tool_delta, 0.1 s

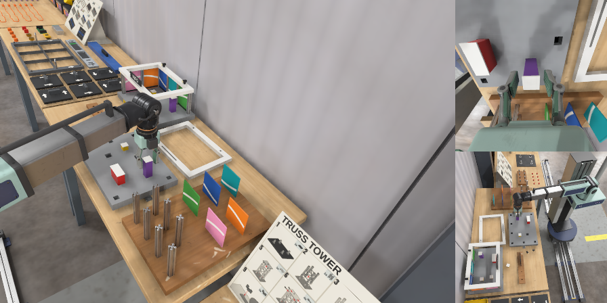R -177 736 829, 0 100 0, 79 0 62, 49. Base. Camera 805, 9 61 78, 99 -15 0

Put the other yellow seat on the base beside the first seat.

R500500489 B500500500
